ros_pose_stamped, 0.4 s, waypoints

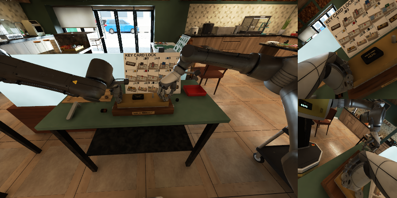R 593 -133 96, 0 -1 -100, -30 95 -1, 16, tips 16 34 134, 26 67 136, 6 66 135, -11 44 65. L 595 140 95, 0 1 -100, -100 -6 0, 17, tips 15 -31 134, 26 -65 135, 7 -65 135, -11 -44 66. Base. Camera 142 -5 443, 79 -4 -62, -6 -100 0
right_pose: {position: {x: 0.5930, y: -0.1326, z: 0.0960}, orientation: {x: 0.152, y: -0.988, z: 0.005, w: 0.002}}
right_gripper: {position: 0.0165}
right_thumb: {thumb_x: 0.0158, thumb_y: 0.0337, thumb_z: 0.1343}
right_index: {index_x: 0.0256, index_y: 0.0670, index_z: 0.1359}
right_middle: {middle_x: 0.0065, middle_y: 0.0658, middle_z: 0.1350}
right_ring: {ring_x: -0.0107, ring_y: 0.0436, ring_z: 0.0648}
left_pose: {position: {x: 0.5946, y: 0.1398, z: 0.0953}, orientation: {x: -0.728, y: 0.686, z: 0.005, w: 0.002}}
left_gripper: {position: 0.0173}
left_thumb: {thumb_x: 0.0154, thumb_y: -0.0312, thumb_z: 0.1340}
left_index: {index_x: 0.0258, index_y: -0.0645, index_z: 0.1355}
left_middle: {middle_x: 0.0068, middle_y: -0.0650, middle_z: 0.1354}
left_ring: {ring_x: -0.0107, ring_y: -0.0437, ring_z: 0.0663}
base: {forward: 0.0000, left: 0.0000, turn_left: 0.000}

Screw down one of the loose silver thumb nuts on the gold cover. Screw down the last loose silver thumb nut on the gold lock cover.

right_pose: {position: {x: 0.5930, y: -0.1340, z: 0.0960}, orientation: {x: -0.145, y: -0.989, z: 0.005, w: -0.001}}
right_gripper: {position: 0.0015}
right_thumb: {thumb_x: 0.0168, thumb_y: 0.0509, thumb_z: 0.1292}
right_index: {index_x: 0.0238, index_y: 0.0571, index_z: 0.1330}
right_middle: {middle_x: 0.0063, middle_y: 0.0591, middle_z: 0.1329}
right_ring: {ring_x: -0.0107, ring_y: 0.0450, ring_z: 0.0607}
left_pose: {position: {x: 0.5942, y: 0.1405, z: 0.0958}, orientation: {x: -0.497, y: 0.868, z: 0.003, w: 0.000}}
left_gripper: {position: 0.0021}
left_thumb: {thumb_x: 0.0164, thumb_y: -0.0471, thumb_z: 0.1291}
left_index: {index_x: 0.0239, index_y: -0.0565, index_z: 0.1326}
left_middle: {middle_x: 0.0059, middle_y: -0.0580, middle_z: 0.1323}
left_ring: {ring_x: -0.0107, ring_y: -0.0450, ring_z: 0.0613}
base: {forward: 0.0001, left: 0.0000, turn_left: 0.000}
